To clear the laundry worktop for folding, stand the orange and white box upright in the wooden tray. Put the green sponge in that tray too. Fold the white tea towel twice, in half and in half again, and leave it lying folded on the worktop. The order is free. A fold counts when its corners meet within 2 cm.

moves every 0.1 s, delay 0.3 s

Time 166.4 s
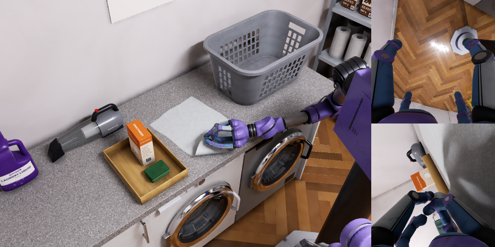C545 R519796519402516493512534407001t500490679i481500647m500510679r466500632 L594751339500600500477500597196t500610679i610500679m500390679r390500679

R499499507
hold
R500500501500501500500
hold
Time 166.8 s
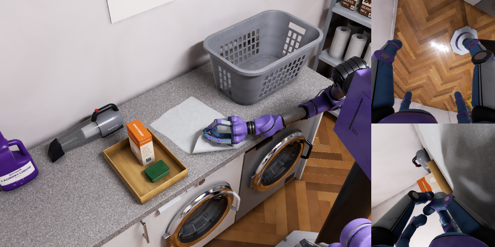C545 R518795527401512498505527404001t500490679i481500647m500510679r466500632 L594751339500600500477500597196t500610679i610500679m500390679r390500679

hold
hold
R499499508499502501500
R498499517497504502500
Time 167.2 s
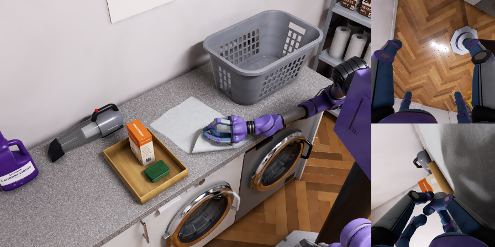C545 R518795527401512499504527404001t500490679i481500647m500510679r466500632 L594751339500600500477500597196t500610679i610500679m500390679r390500679

R497500525497506501500
R497502530497507500500
R496504534499509498500
R496507536501510495500
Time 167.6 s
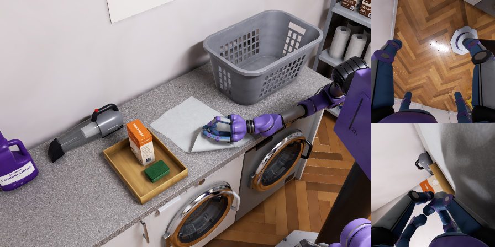C545 R518794531401511502501525403001t500490679i481500647m500510679r466500632 L594751339500600500477500597196t500610679i610500679m500390679r390500679

R496508533503510493500
R496508530504510492500
R496507527505509491500
R496506524505509490500
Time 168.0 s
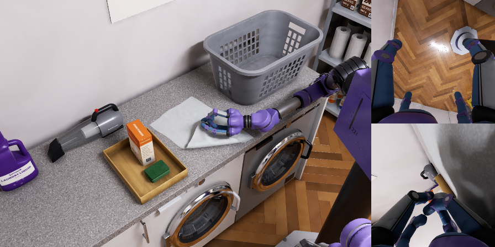C545 R516796545402514513491523403001t500490679i481500647m500510679r466500632 L594751339500600500477500597196t500610679i610500679m500390679r390500679

R496506523506509490500
R495505522506508491500
R488504523506507492500
R479503523505505493500
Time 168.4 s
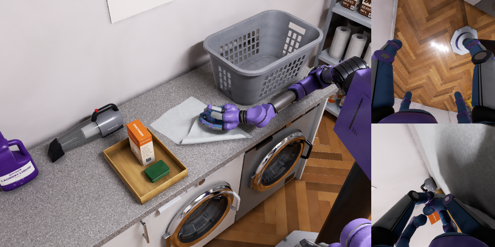C545 R515799556406523524483530406001t500490679i481500647m500510679r466500632 L594751339500600500477500597196t500610679i610500679m500390679r390500679

R471502518504503495500
R466500512503500497500
R463500506503499497500
R463501503503498495500
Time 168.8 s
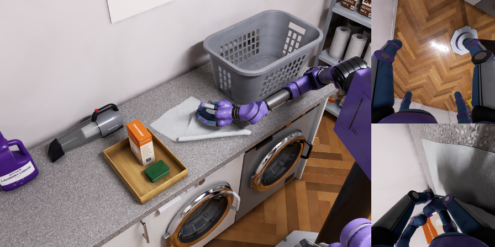C545 R510802567413532537478541412001t500490679i481500647m500510679r466500632 L594751339500600500477500597196t500610679i610500679m500390679r390500679

R465501501503497493500
R469501500503497492500
R475501498503498492500
R480500497503498493500
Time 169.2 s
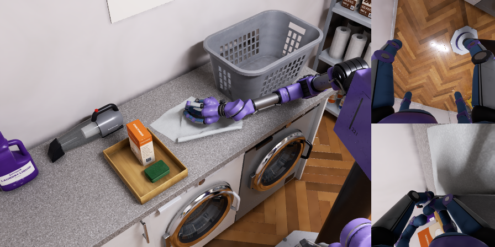C545 R497802571414535538480546413001t500490679i481500647m500510679r466500632 L594751339500600500477500597196t500610679i610500679m500390679r390500679

R489500498
hold
hold
hold
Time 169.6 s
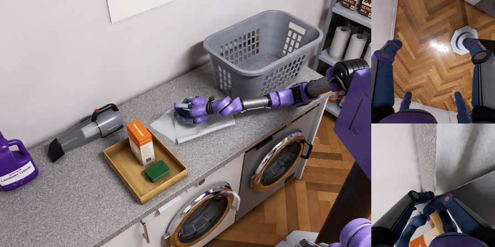C545 R485803570418543537489551415001t500490679i481500647m500510679r466500632 L594751339500600500477500597196t500610679i610500679m500390679r390500679

R491501500501499497500
R483501499503498493500
R478501497504498490500
R478501495504497490500
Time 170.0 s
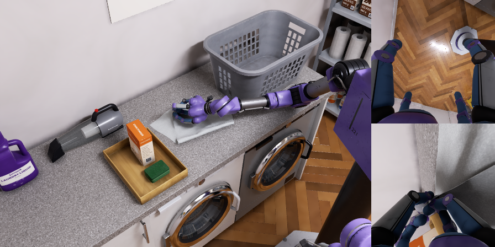C545 R483803570418545536491553415001t500490679i481500647m500510679r466500632 L594751339500600500477500597196t500610679i610500679m500390679r390500679

R478501495504497490500
R480502495504496489500
R481501494503495489500
R482501494501495490500
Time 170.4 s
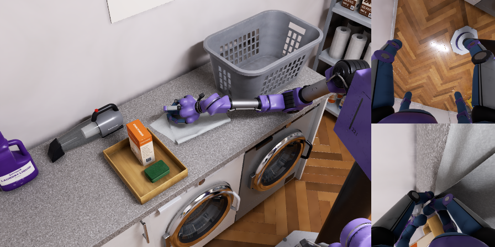C545 R474804569424554536502558418001t500490679i481500647m500510679r466500632 L594751339500600500477500597196t500610679i610500679m500390679r390500679

R483501493500494490500
R484501492499493490500
R484502491499493491500
R483503491499493491500
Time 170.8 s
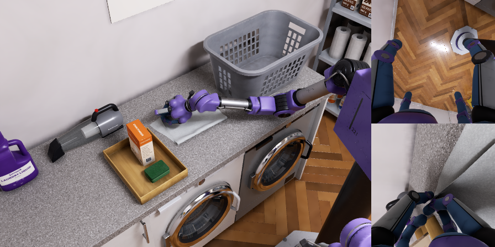C545 R466805566430564533517559421001t500490679i481500647m500510679r466500632 L594751339500600500477500597196t500610679i610500679m500390679r390500679

R483503490498492492500
R484502489498492493500
R486502490498493494500
R489501492498494495500
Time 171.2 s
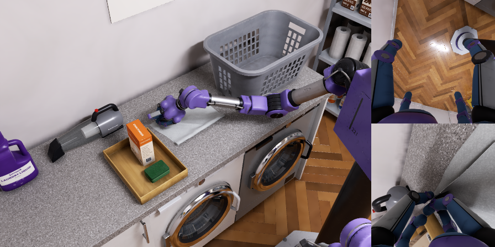C545 R459806562437573525533554423001t500490679i481500647m500510679r466500632 L594751339500600500477500597196t500610679i610500679m500390679r390500679

R495500496
R499500499
hold
hold
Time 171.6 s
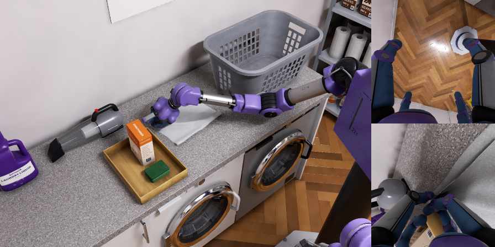C545 R454807558441579516545549425001t500490679i481500647m500510679r466500632 L594751339500600500477500597196t500610679i610500679m500390679r390500679

hold
Rt500489500m500502500
hold
Rt500489500
Rt500488500
Rt500491500
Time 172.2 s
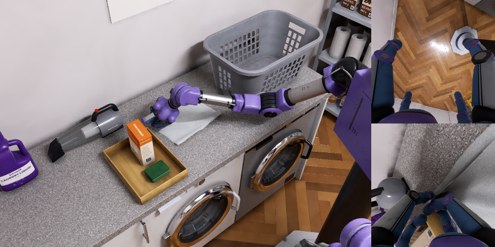C545 R454807558441579516545549425004t500487679i481500647m500511679r466500632 L594751339500600500477500597196t500610679i610500679m500390679r390500679

hold
hold
hold
hold
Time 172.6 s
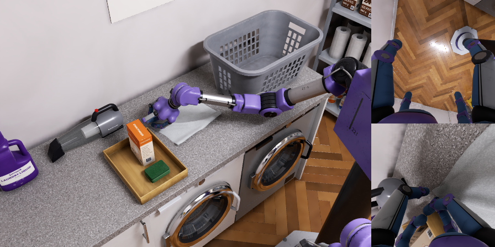C545 R454807558441579516545549425021t500472679i481500647m500512679r466500632 L594751339500600500477500597196t500610679i610500679m500390679r390500679

R491502503500499502500
R482503506500499504500
R477502508501500505500
R477498508501501505500
R480491507502501505500
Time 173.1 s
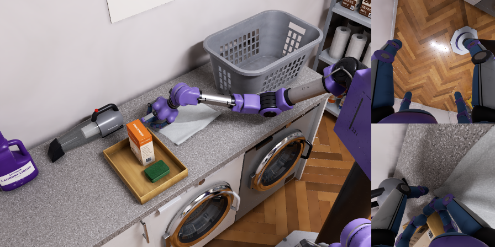C545 R452808559440578516545549425023t500470679i481500647m500512679r466500632 L594751339500600500477500597196t500610679i610500679m500390679r390500679

R486484506502501504500
R494478503503502502500
R501475501503502499500
R508478498502502497500
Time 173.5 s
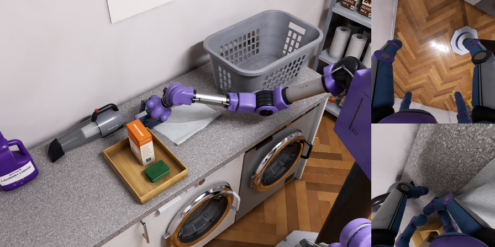C545 R442806563435574518540554426023t500470679i481500647m500512679r466500632 L594751339500600500477500597196t500610679i610500679m500390679r390500679

R511483498502502496500
R511487498502501496500
R508491497501501497500
R505495498
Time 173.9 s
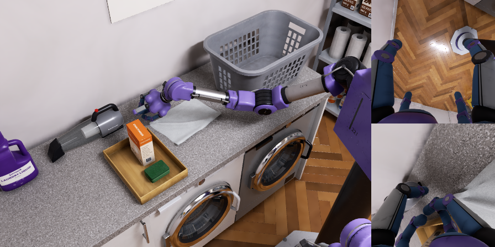C545 R444796563437574522539556427023t500470679i481500647m500512679r466500632 L594751339500600500477500597196t500610679i610500679m500390679r390500679

hold
hold
hold
R503502501502498497500
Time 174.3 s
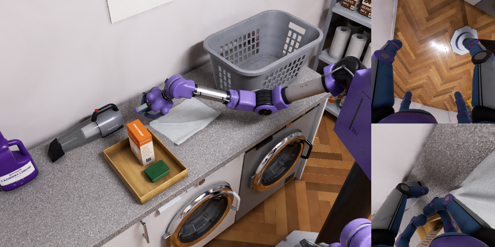C545 R447793562439576524540555427023t500470679i481500647m500512679r466500632 L594751339500600500477500597196t500610679i610500679m500390679r390500679

R506503501504495494500
R509504501506493491500
R512505502507492489500
R513506502507491487500
R514506503507490487500
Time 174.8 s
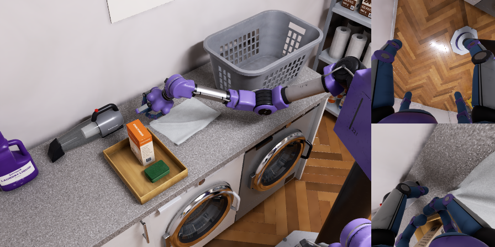C545 R448794562442578524545556430023t500470679i481500647m500512679r466500632 L594751339500600500477500597196t500610679i610500679m500390679r390500679

R514506503507490487500
R515506504507490486500
R514506504507490486500
R514505505506489486500
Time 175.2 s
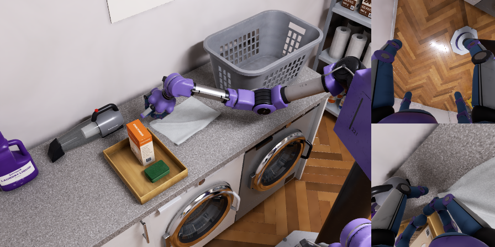C545 R454796563452584526563553443023t500470679i481500647m500512679r466500632 L594751339500600500477500597196t500610679i610500679m500390679r390500679

R515505505506489487500
R515505506506490487500
R515506506505490486500
R515505506505489486500
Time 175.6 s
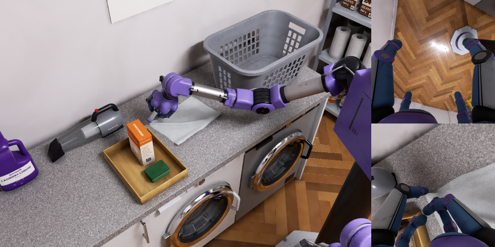C545 R460799565465590528580544459023t500470679i481500647m500512679r466500632 L594751339500600500477500597196t500610679i610500679m500390679r390500679

R514504506505490487500
R513504506504491489500
R510503505503493491500
R508502504502495493500
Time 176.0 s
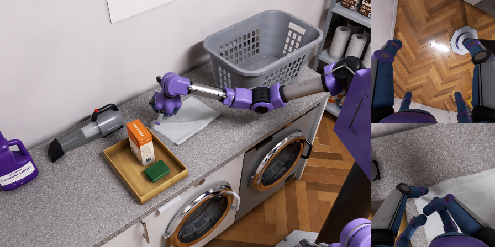C545 R467801568478593531592530476023t500470679i481500647m500512679r466500632 L594751339500600500477500597196t500610679i610500679m500390679r390500679

R504501501501497496500
R501500500
hold
hold
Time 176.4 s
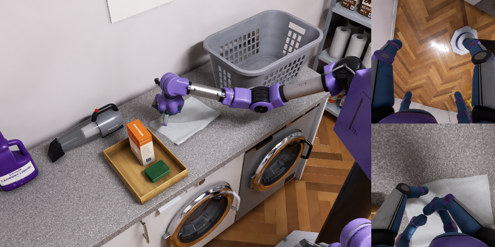C545 R472803570487593533598518488023t500470679i481500647m500512679r466500632 L594751339500600500477500597196t500610679i610500679m500390679r390500679

Rt500510502m500508501
hold
Rt500510501m500508501
Rt500513498m500508500
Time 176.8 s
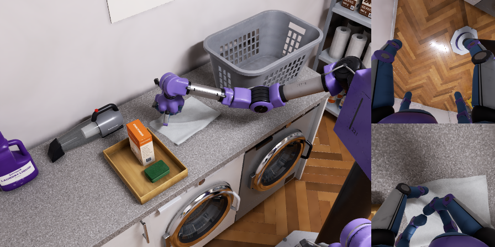C545 R473803570488594533598516489023t500470679i481500647m500512679r466500632 L594751339500600500477500597196t500610679i610500679m500390679r390500679

Rm500508500
Rm500508500
Rm500508500
Rm500508499
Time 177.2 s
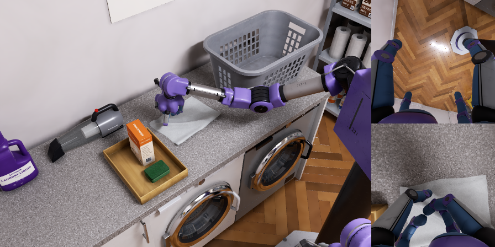C545 R473803570488594533598517489017t500486680i481500647m500522680r466500632 L594751339500600500477500597196t500610679i610500679m500390679r390500679

Rm500508499
Rm500508499
Rm500509499
Rm500510500
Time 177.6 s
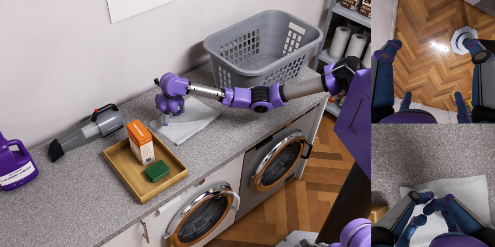C545 R473803570488594533598517489021t500490679i481500647m500531679r466500632 L594751339500600500477500597196t500610679i610500679m500390679r390500679

R500500501500501500500m500512501
R499500502500504501500
R498499503500508503500
R496499504500511504500
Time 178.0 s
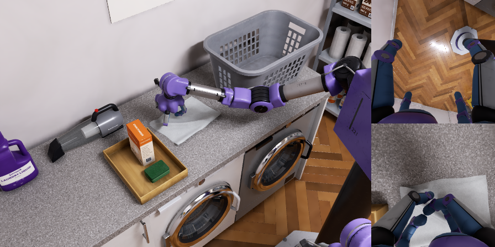C545 R473803570488594533598517488033t500490679i481500647m500543678r466500632 L594751339500600500477500597196t500610679i610500679m500390679r390500679

R496499504500514504500
R495499505500516505500t500501499
R495498506500516506500t500502499
R496498506500516506500t500502499
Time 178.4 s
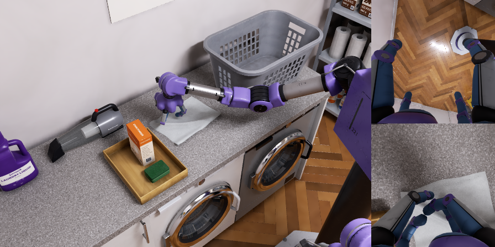C545 R471803571489593535595521476040t500490679i481500647m500549679r466500632 L594751339500600500477500597196t500610679i610500679m500390679r390500679

R496499506500517506500t500501499
R496499506500517506500
R496498506500517506500
R496499507500516506500
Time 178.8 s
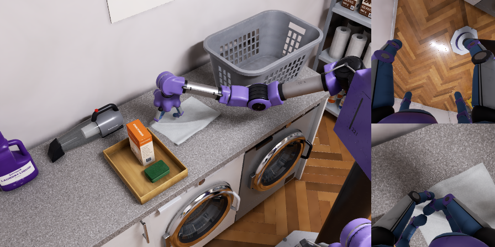C545 R470802574490592537586527457038t500492678i481500647m500549679r466500632 L594751339500600500477500597196t500610679i610500679m500390679r390500679

R496499506500516506500
R497499507500516506500
R496499507499517507500
R497500508499517507500
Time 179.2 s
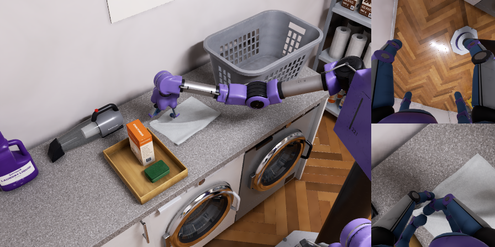C545 R468801577491592539568534435038t500492677i481500647m500549679r466500632 L594751339500600500477500597196t500610679i610500679m500390679r390500679

R497500508500516506500
R497500507500516506500
R498501507499516507500
R498502508499516507500
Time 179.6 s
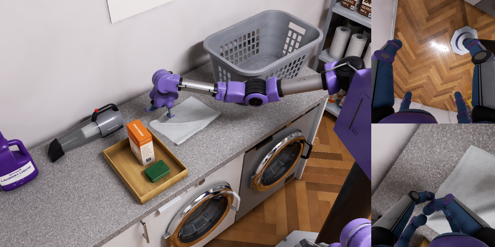C545 R467801580492591540546539420038t500492677i481500647m500549679r466500632 L594751339500600500477500597196t500610679i610500679m500390679r390500679

R498504509500516507500
R498503507500515507500
R499503507499513506500
R499503506499510505500
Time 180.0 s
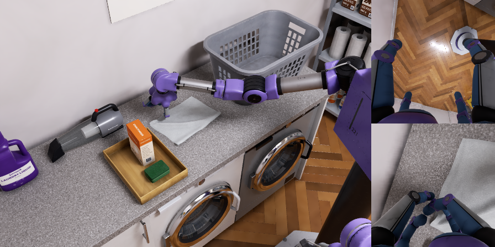C545 R466802583493591541522541412038t500492677i481500647m500549679r466500632 L594751339500600500477500597196t500610679i610500679m500390679r390500679

R499502505500507503500
R500501502500504502500
hold
hold
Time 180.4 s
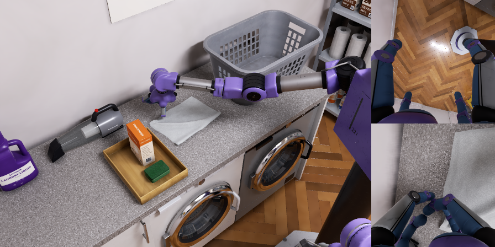C545 R465803586493591541503542409038t500492677i481500647m500549679r466500632 L594751339500600500477500597196t500610679i610500679m500390679r390500679

hold
R500502500
R500504499
R500506499
R500505499
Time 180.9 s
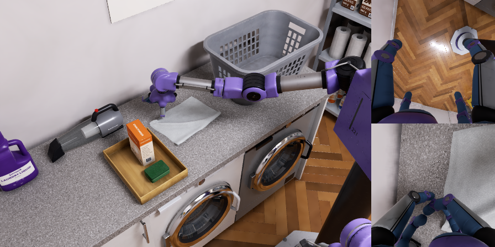C545 R465804586493591541500542409038t500492677i481500647m500549679r466500632 L594751339500600500477500597196t500610679i610500679m500390679r390500679

R500503499
hold
hold
hold
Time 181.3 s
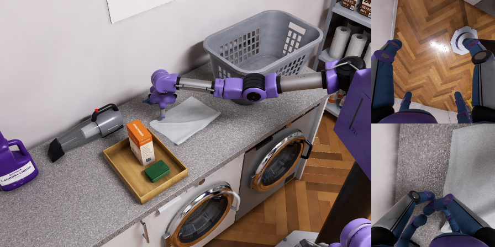C545 R465805586493591542500542409038t500492677i481500647m500549679r466500632 L594751339500600500477500597196t500610679i610500679m500390679r390500679

R501501500
hold
R500501501
hold
hold
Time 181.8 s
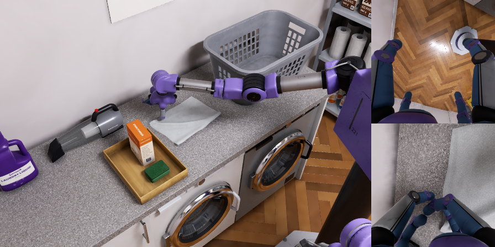C545 R465806586493591541500542409038t500492677i481500647m500549679r466500632 L594751339500600500477500597196t500610679i610500679m500390679r390500679

hold
R500501497500499499500
R501501494499497498500
R501501492499496498500
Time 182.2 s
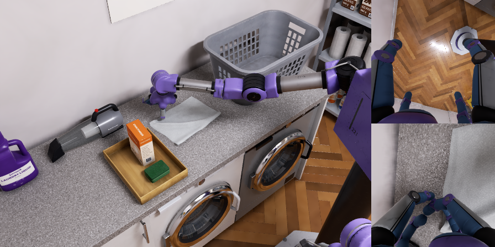C545 R465806586493591541500541409037t500492677i481500647m500549679r466500632 L594751339500600500477500597196t500610679i610500679m500390679r390500679

R501501492499496498500
R501501492499497498500
R500501491499497497500
R500501491500496497500
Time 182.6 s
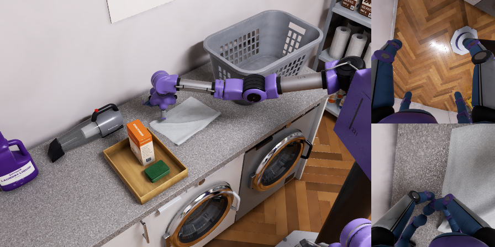C545 R466806584494591540505540409037t500492677i481500647m499548679r466500632 L594751339500600500477500597196t500610679i610500679m500390679r390500679

R501500491500496498500
R501501492499497498500
R501501494499497498500
R500500496
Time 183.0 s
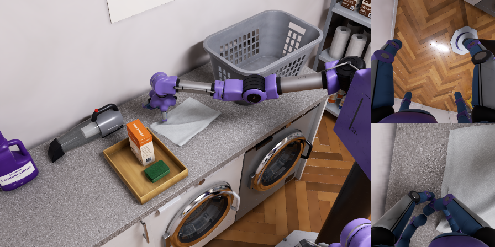C545 R466806580495592539511539409036t500492677i481500647m499548679r466500632 L594751339500600500477500597196t500610679i610500679m500390679r390500679

hold
hold
hold
R502501494499499500500
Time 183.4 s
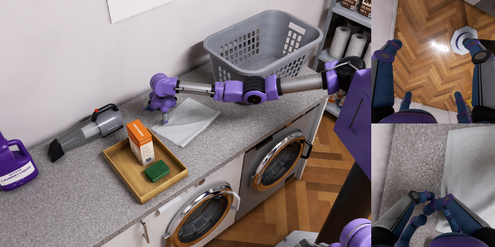C545 R466806578495592538515538409036t500492677i481500647m499548679r466500632 L594751339500600500477500597196t500610679i610500679m500390679r390500679

R504502488
R505502486499497499500
R504501488499495499500
R503501489499494500500
R502501489499494500500
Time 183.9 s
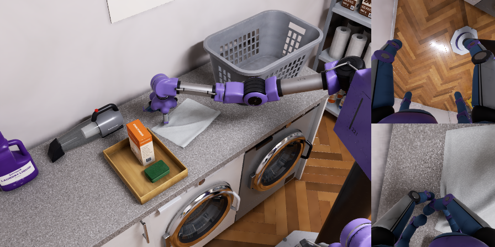C545 R467807576495593537516537409036t500492677i481500647m499548679r466500632 L594751339500600500477500597196t500610679i610500679m500390679r390500679

R502501489499493499500
R502501490499493500500
R503502490499494500500
R503501490499494500500
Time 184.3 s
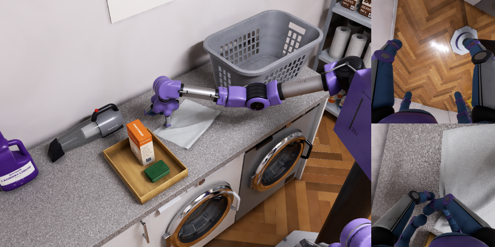C545 R468807571493593536522536409035t500492677i481500647m499547678r466500632 L594751339500600500477500597196t500610679i610500679m500390679r390500679

R503501490499494500500
R503501492499495500500
R502501495
R500501498
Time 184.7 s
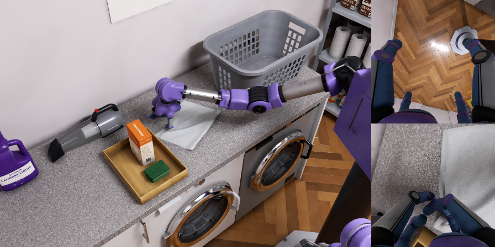C545 R469807566490594533531535412035t500492677i481500647m500547678r466500632 L594751339500600500477500597196t500610679i610500679m500390679r390500679

hold
hold
R502501496499497500500
R504501491499495500500
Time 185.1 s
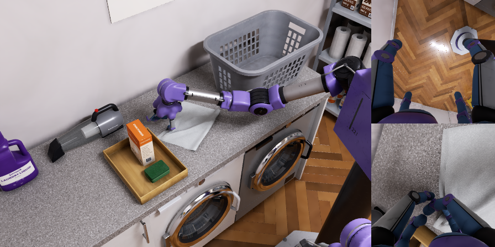C545 R470807564488594532536534413035t500492677i481500647m500547678r466500632 L594751339500600500477500597196t500610679i610500679m500390679r390500679

R505501489499493500500
R505501488500492500500
R505501488500492499500
R505501487499493499500
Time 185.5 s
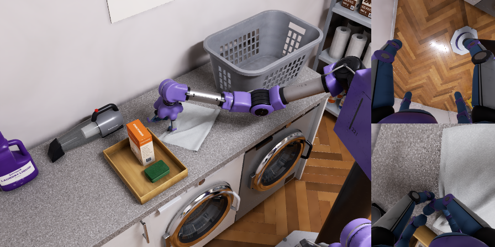C545 R471807561486594530540533415035t500492677i481500647m500547678r466500632 L594751339500600500477500597196t500610679i610500679m500390679r390500679

R505501488499493500500
R505501488500492500500
R506501488500492499500
R506501487499493499500
